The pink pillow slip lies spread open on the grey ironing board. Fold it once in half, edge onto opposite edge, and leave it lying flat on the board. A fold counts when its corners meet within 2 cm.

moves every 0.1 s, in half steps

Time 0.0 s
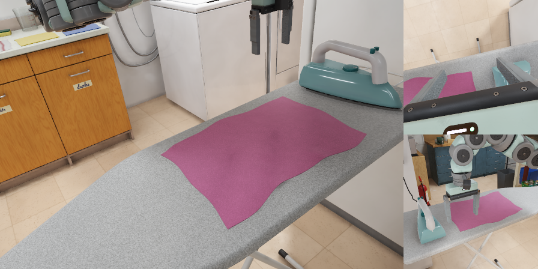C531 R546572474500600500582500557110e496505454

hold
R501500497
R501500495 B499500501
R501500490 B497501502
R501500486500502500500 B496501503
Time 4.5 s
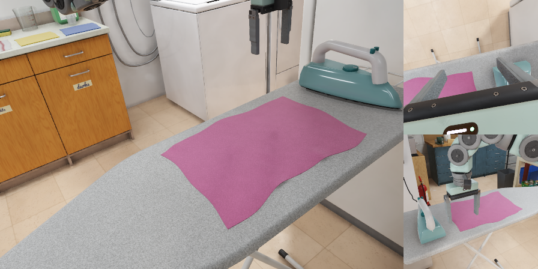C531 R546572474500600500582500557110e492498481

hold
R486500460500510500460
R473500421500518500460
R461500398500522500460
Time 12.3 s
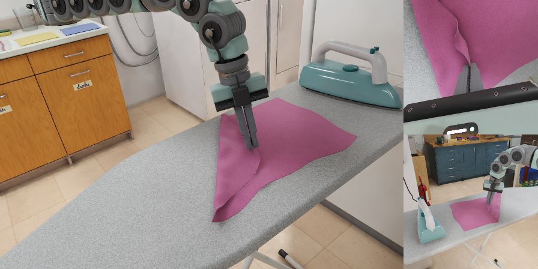C531 R521600394519597483598483512003e461521436

R541500532491464501500
R540502533492464502500
R538502534492464502500
R537500536491464505500
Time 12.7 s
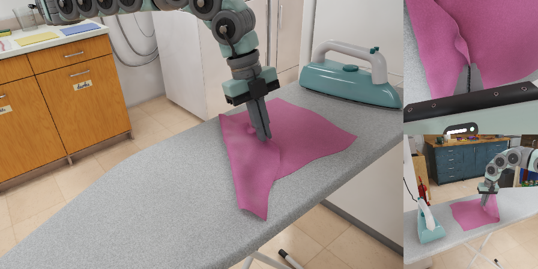C531 R529601401522596482592486537003e465522440

R534500538491464505500
R533498541494464506500
R524502542495464507500
R526500545497464506500
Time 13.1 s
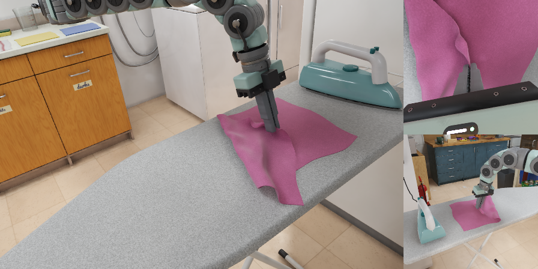C531 R536601409522596483579492561003e470521445

R520500546498464508500
R519500549498464508500
R516500548497464511500
R513500546499466510500
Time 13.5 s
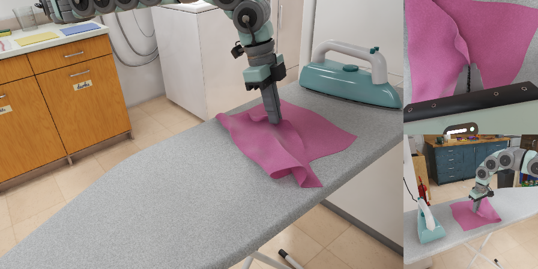C531 R539601419519597487561498579003e474521450

R508498530500478507500
hold
hold
hold
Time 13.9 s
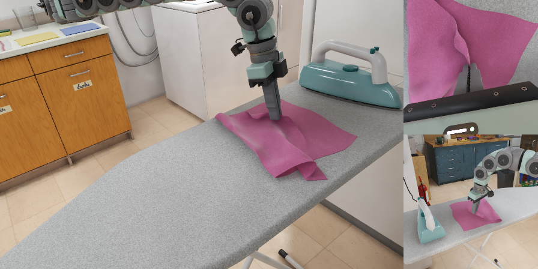C531 R540601422518598488556500583003e476520451

hold
hold
hold
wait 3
R510500513498484501500
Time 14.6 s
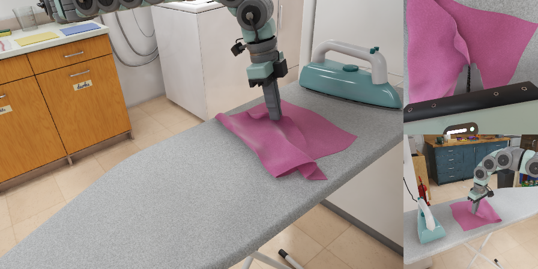C531 R540601422518598488555500583003e476520451

R519500528495470503500
R522500538495464503500
R516500535496466505500
R508500521498478504500
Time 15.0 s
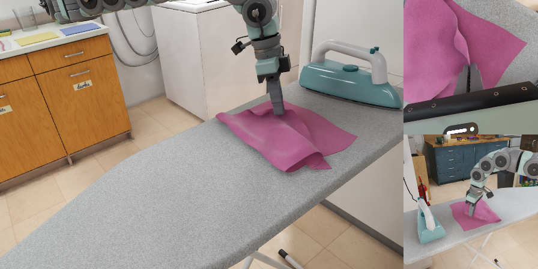C531 R544601429518598490534504594003e479521455

R505500509
R500500500500498500500
hold
hold
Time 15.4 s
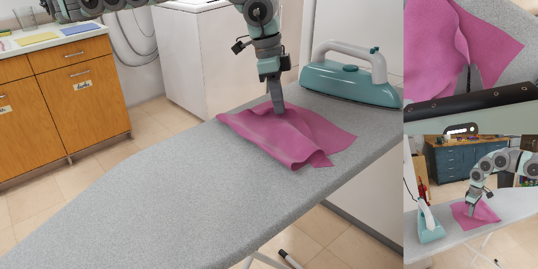C531 R544601429518598490532504595003e479520456

hold
hold
R505500516499488503500
R507500533499478505500
R503500545501474509500
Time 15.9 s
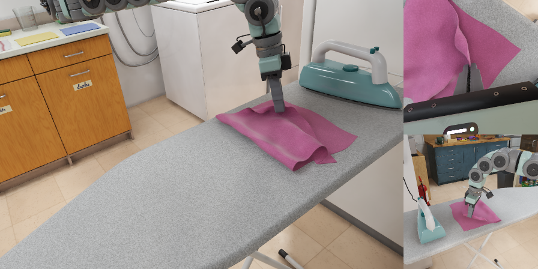C531 R545601432517598491524505597003e480520457

R494500541503478512500
R494500526503486510500
hold
hold
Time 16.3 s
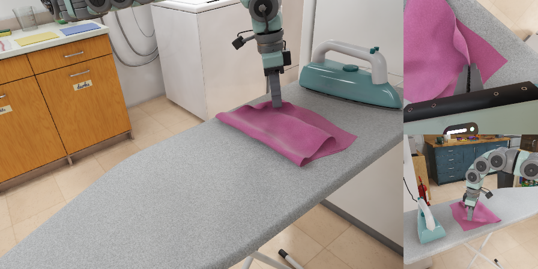C531 R544601438512599494513505599003e483520460

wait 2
R500500500500500500540
R500500500500500500540
R500500500500500500540
R500500500500500500540
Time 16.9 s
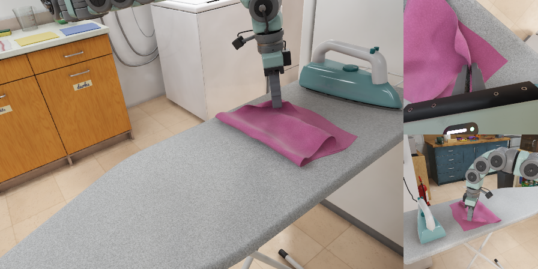C531 R544601438512599494514505599012e483520460

R500500500500500500540
R500500500500500500540
R500500500500500500540
hold
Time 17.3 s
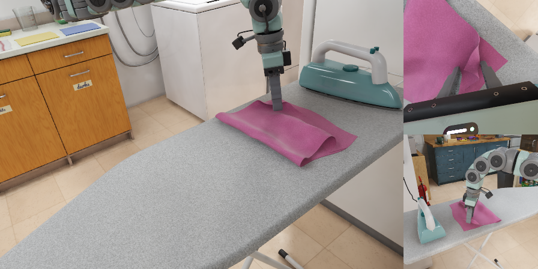C531 R544601438512599494514505599048e483520460

hold
hold
hold
hold
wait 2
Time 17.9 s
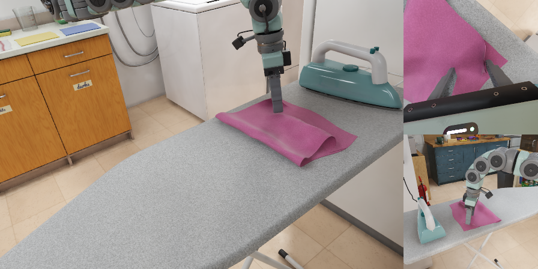C531 R544601438512599494514505599066e483520460

R500508500505500497500
R499516503509500495500
R498516517507500500500
R502506536504500507500
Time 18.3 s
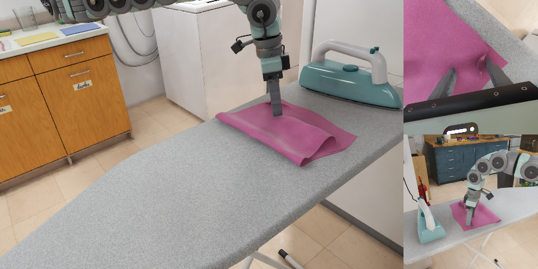C531 R544603439513599498514500599066e482522459

R503500549502500511500
R500496551502500511500
R501492553502500511500
R502488552502500511500
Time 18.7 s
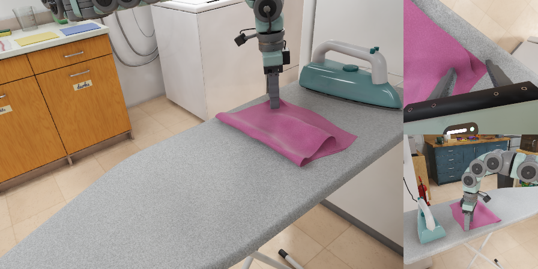C531 R544602450506600499514500599066e487520465

R503486554502500511500
R501480550501500509500
R500460523
R498442492500500500500
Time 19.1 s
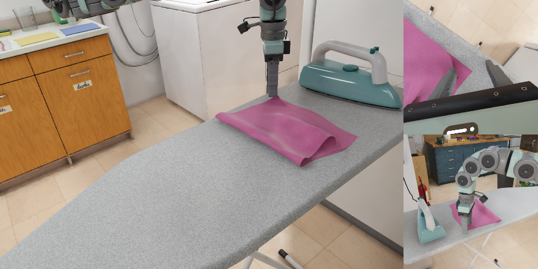C531 R544597459501600499513501599066e491516472

R501448458499502494500
R501466437496504489500
R500484433494504490500
R499496438494504490500
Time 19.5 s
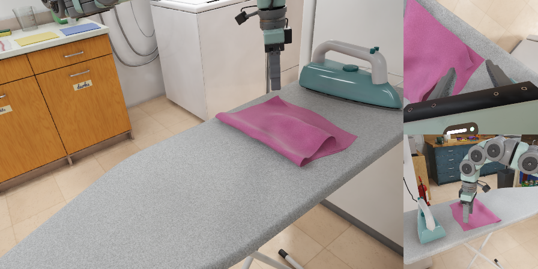C531 R544589448507600497516502599066e487512466

R502500464
hold
R502498499499500498500
hold
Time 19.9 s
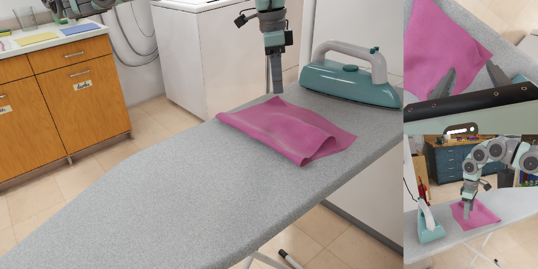C531 R545589443510599495517503599066e485513463

hold
hold
R499536498503500498491
R496568498506500499500
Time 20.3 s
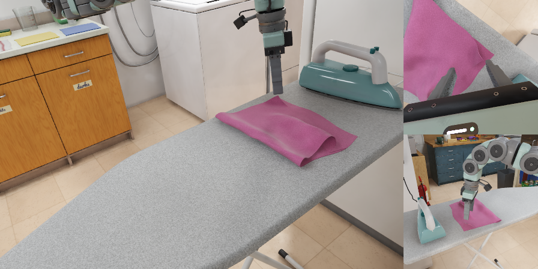C531 R545591443511599495517503599066e485515462

R493570500506500499500
R498548501
R501530497
R501522497
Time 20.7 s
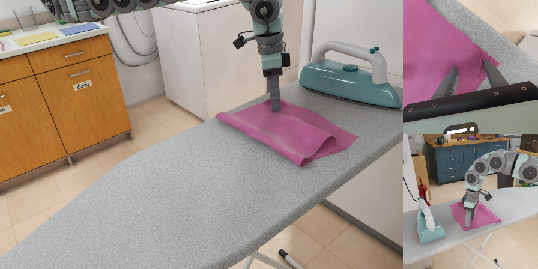C531 R544603443511599498517500599057e484522461

R499512498
hold
hold
hold
